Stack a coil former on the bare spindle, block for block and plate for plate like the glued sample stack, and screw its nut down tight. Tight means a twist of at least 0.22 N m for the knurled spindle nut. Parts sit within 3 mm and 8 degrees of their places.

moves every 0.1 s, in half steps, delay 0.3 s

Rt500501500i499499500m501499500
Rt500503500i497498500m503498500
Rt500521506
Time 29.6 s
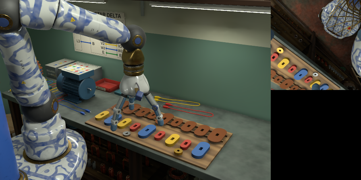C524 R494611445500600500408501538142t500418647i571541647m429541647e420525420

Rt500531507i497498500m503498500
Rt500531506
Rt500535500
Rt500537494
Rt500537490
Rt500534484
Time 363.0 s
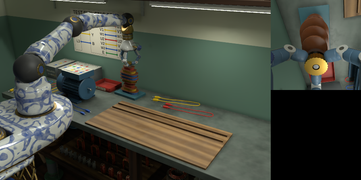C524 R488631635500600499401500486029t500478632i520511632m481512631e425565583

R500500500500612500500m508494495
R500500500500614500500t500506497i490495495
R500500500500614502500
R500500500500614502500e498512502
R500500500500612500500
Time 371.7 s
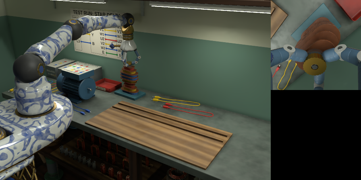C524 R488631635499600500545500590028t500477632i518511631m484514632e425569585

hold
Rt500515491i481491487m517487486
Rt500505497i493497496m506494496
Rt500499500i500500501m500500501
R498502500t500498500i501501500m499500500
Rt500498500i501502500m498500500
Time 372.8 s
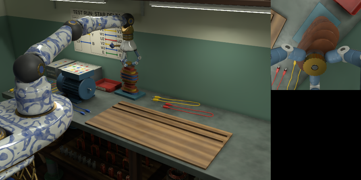C524 R488632635500600500554500584034t500474632i520514632m478510632e424570585

Rm500501501
Rt500501501
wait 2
R500490498
R498478498
R491462495
R479454491
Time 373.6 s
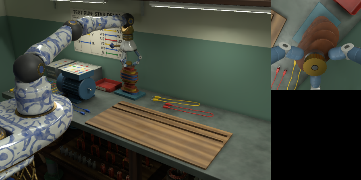C524 R488632635500600500554500584044t500470633i526516633m474515633e424570585

R451462480
R423480467e393460514
R408500457e378464509
R409510449e383470501
R425510433e402468490
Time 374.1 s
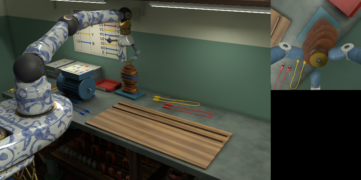C524 R483623633500600500554500584044t500471633i526516633m474515633e417563585

R443506418e421466482
R467498415e449468480
R488492421e472474483
R504490437e491480489
R510490448e499484492
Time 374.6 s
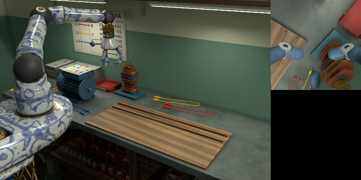C524 R462624615500600501554499584044t500471633i526515633m474515633e386551583

R510494465e503490496
R505496477e504496498
hold
R501498496
hold
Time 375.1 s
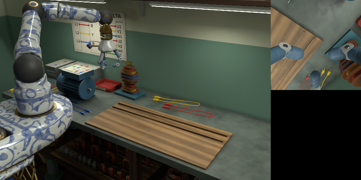C524 R462622601500600500554500584044t500471633i526515633m474515633e385547580

hold
hold
hold
hold
hold
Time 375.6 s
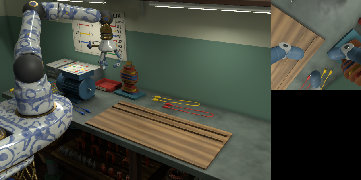C524 R463622600500600500554500584044t500471633i526515633m474515633e385547580

hold
hold
hold
hold
hold
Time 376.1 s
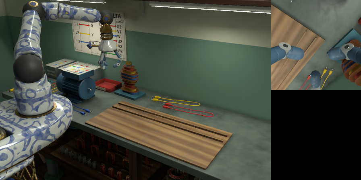C524 R463622600500600500554500584044t500471633i526515633m474515633e385547580

done
